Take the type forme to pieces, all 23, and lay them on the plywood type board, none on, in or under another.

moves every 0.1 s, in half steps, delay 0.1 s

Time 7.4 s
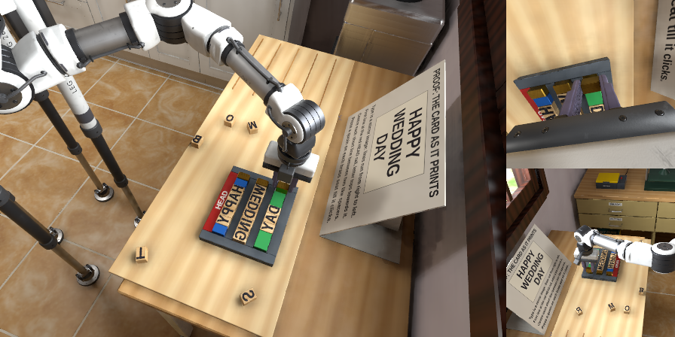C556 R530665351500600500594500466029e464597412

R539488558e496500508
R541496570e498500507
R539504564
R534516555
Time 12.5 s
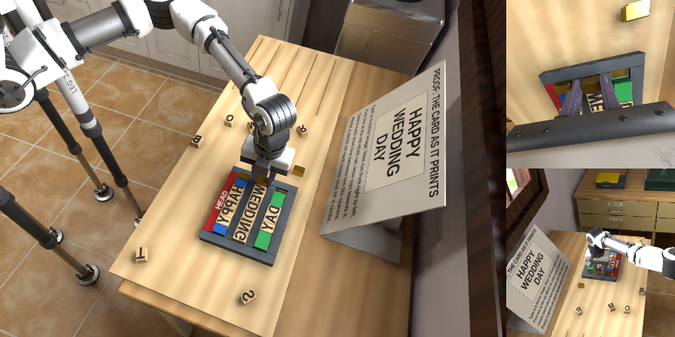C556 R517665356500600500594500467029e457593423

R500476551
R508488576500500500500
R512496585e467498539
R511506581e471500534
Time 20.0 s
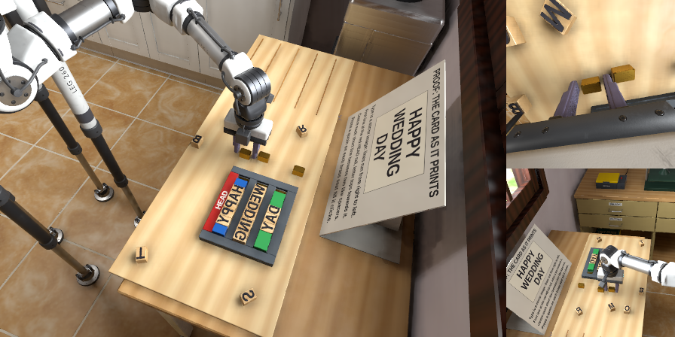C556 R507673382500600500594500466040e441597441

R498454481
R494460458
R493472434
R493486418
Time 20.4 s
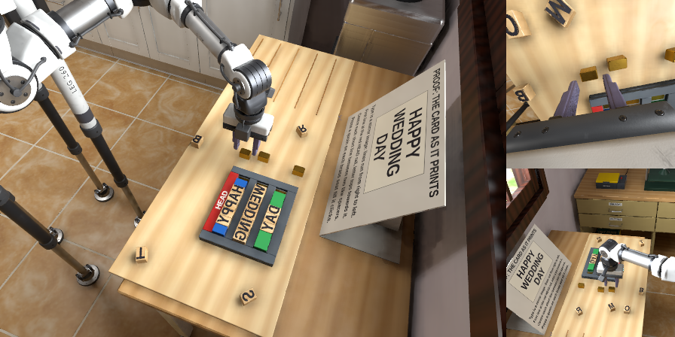C556 R507666378500600500594500466040e442592440

R491496409e545490454
R492500414
R494504433
R496512457
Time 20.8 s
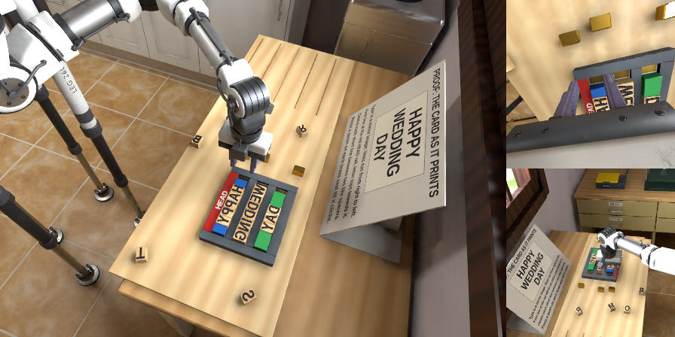C556 R505664361500600500594500466040e450590431

R498522478
R498528491
R500526500
R501518502
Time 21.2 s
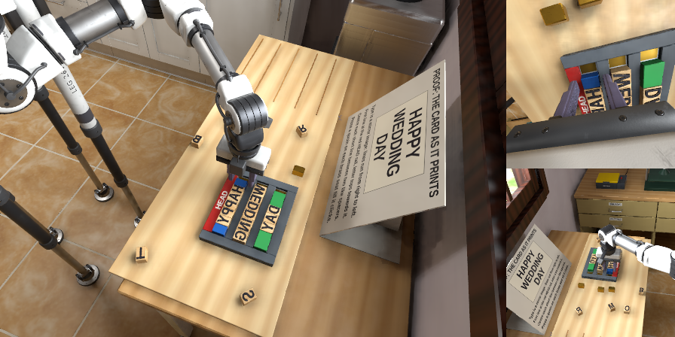C556 R504668355500600500594500466040e453593428

R501510502
hold
hold
hold
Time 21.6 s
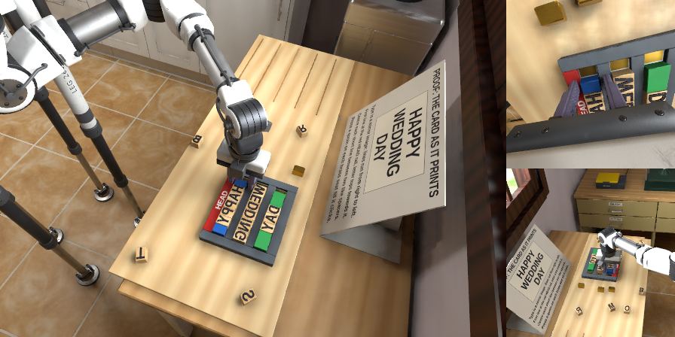C556 R505670355500600500594500466040e454594428

R500500500500500500482
hold
hold
hold
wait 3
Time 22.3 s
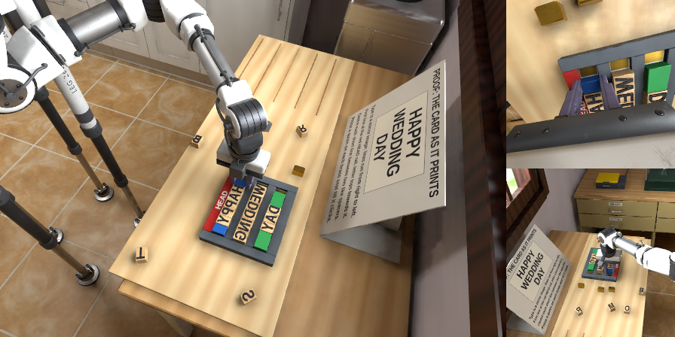C556 R505670355500600500594500466029e453594428

hold
R500492500500500500490
R500482500
R497470503
R492462506e490472503
R482464522e475472520
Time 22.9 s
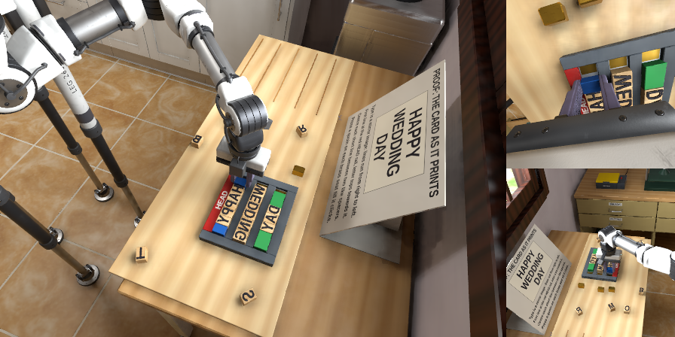C556 R504666355500600500594500466029e452591429

R471476549e457480540
R464490576e440488556
R459496587e431494561
R460506581e434502556
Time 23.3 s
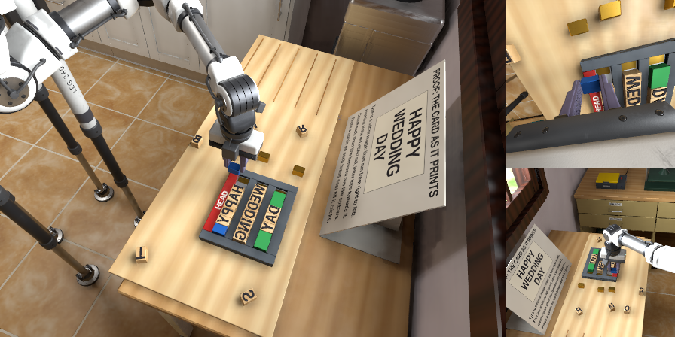C556 R499662366501600500594499466029e441588439

R466516569e444506545
R478520549
R489512524
hold
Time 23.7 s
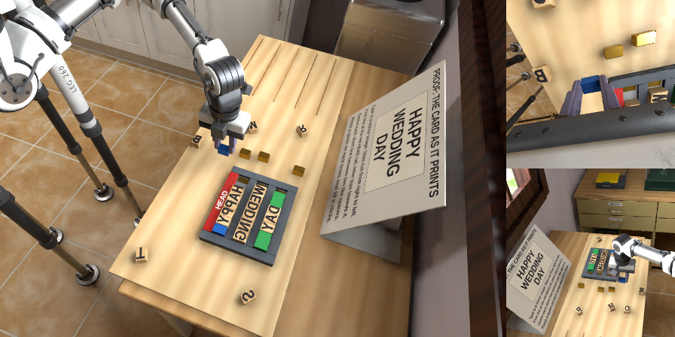C556 R493664378500600500594500466029e434589445

hold
hold
R500526500
R500550500
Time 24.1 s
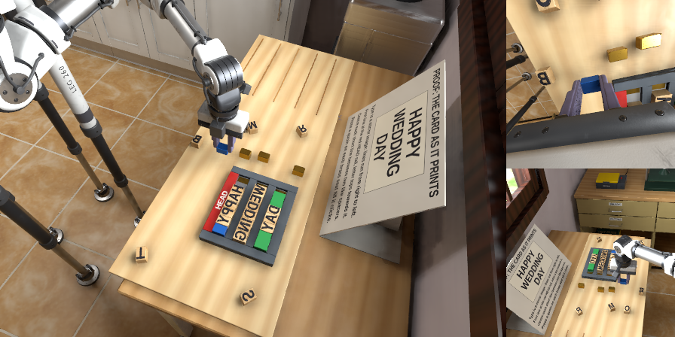C556 R493665379500600500594500466029e433589445

R502552499
R502530499500500500515
R500512500500500500511
hold
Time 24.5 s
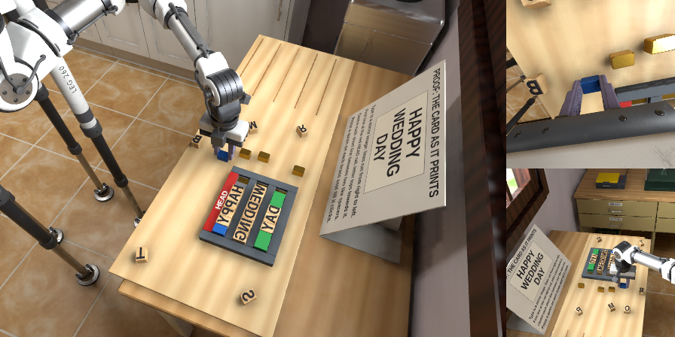C556 R493673379500600500594500466029e435594446

hold
hold
hold
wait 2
R500482500
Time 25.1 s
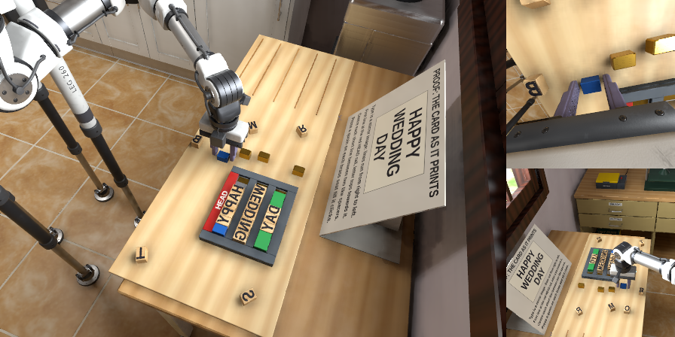C556 R493674379500600500594500466040e435594446

R500464497e498474494
R508456481
R516460459
R524472431
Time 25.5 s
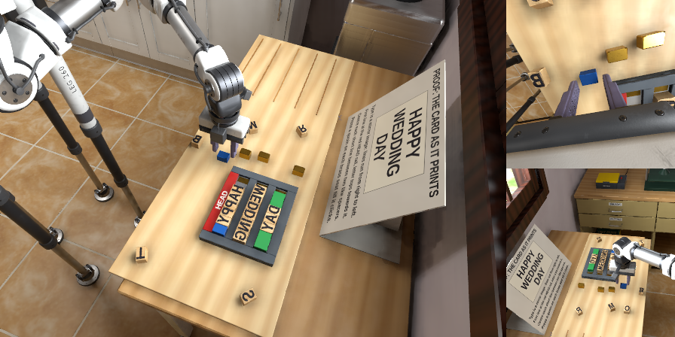C556 R494667377500600500594500466040e435591445

R532484412
R536494401e576500431
R536500404
R526506425
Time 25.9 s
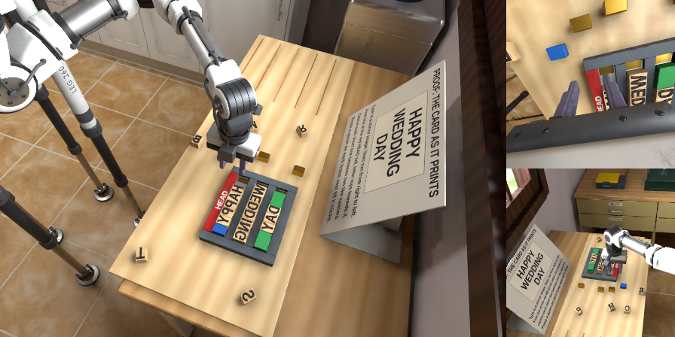C556 R500664359500600500594500466040e447590434

R517512451
R510522477
R504528492
R500526500
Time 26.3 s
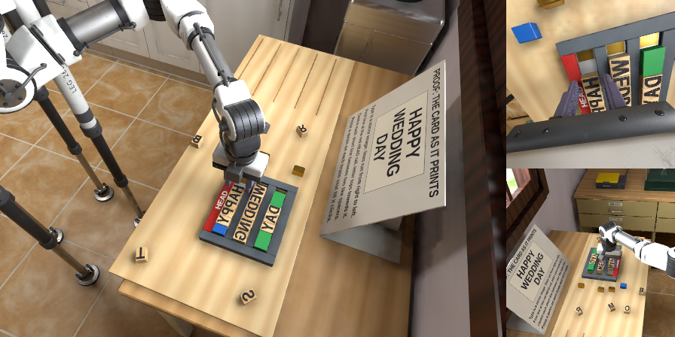C556 R503667350500600500594500466040e455592426

R500518500502500499500
hold
hold
hold
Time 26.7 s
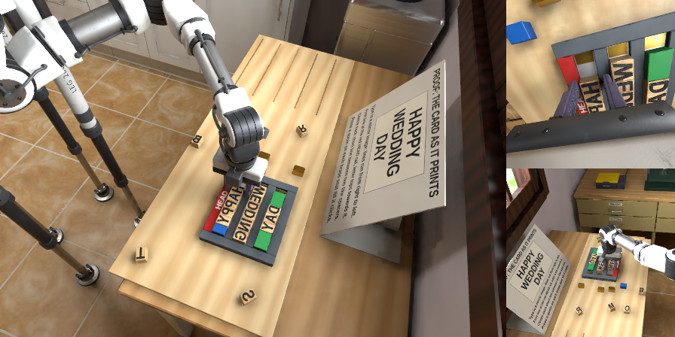C556 R503670350500600500594500466040e456594425

R498500501500500500482
hold
hold
hold
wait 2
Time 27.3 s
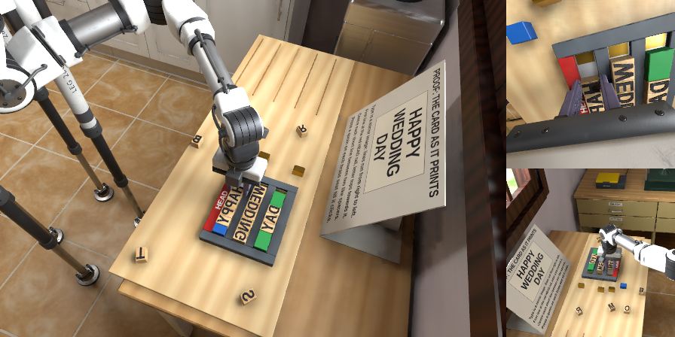C556 R503670350500600500594500466029e456594425

hold
R500490500
R500476500500500500490e494482502
R495464504e489476506
R488460510e483474514
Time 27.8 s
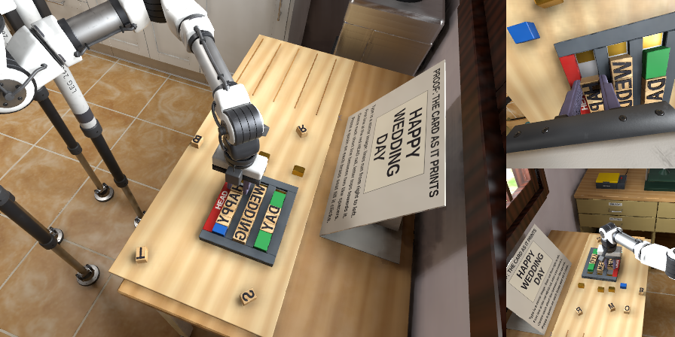C556 R503667350500600500594500466029e455593425

R475470533e466480535
R464482557e452484549
R458494572e441488558
R457500574498498501500
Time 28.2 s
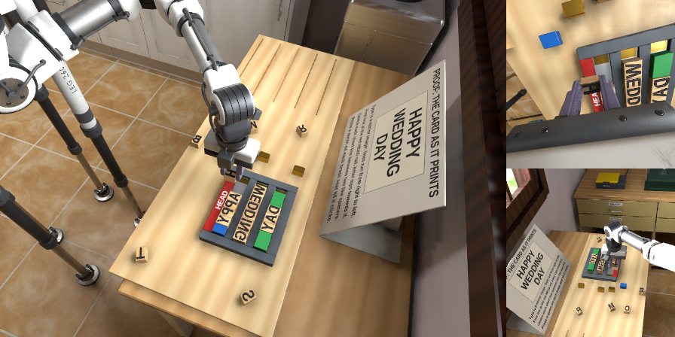C556 R496662360501600500594500466029e446588434

R460512565
R469520554
R481516531
hold
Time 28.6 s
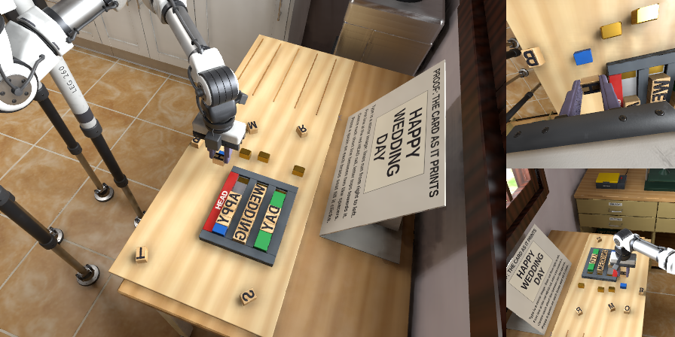C556 R490664371500600500594500467029e438589442

hold
hold
R501528502
R500552500
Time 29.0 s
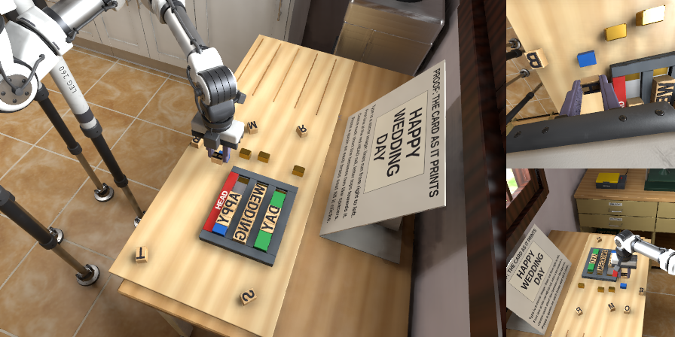C556 R490665371500600500594500467029e437589443

R500552500e510520497
R500528500500502500514e504508499
R500510500500502500511
R500504500500500500500
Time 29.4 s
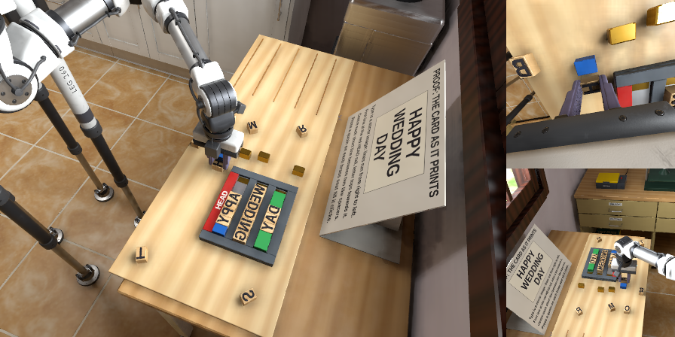C556 R490673371500600500594500466029e439593443

R500502500
hold
hold
hold
hold
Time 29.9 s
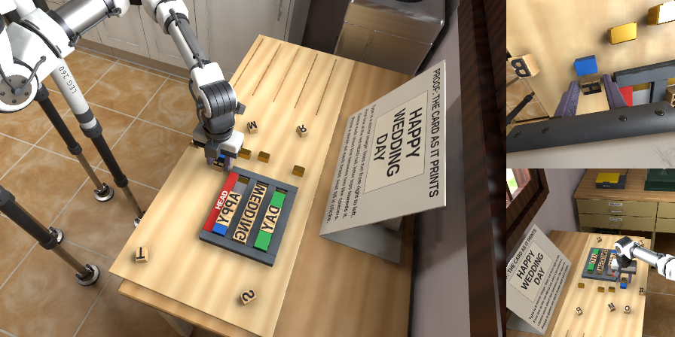C556 R490674371500600500594500467040e439593443

R502482499
R502466496
R508456481
R517460461
R528472436e547486457
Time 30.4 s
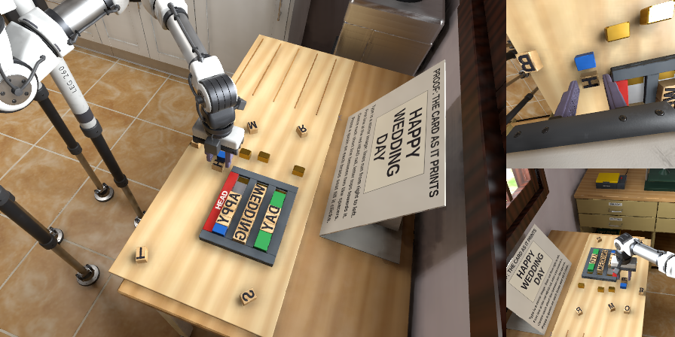C556 R491667369500600500594500466040e440590440

R534486418e563492438
R536494411e569500429
R536498411e563506431
R530506432
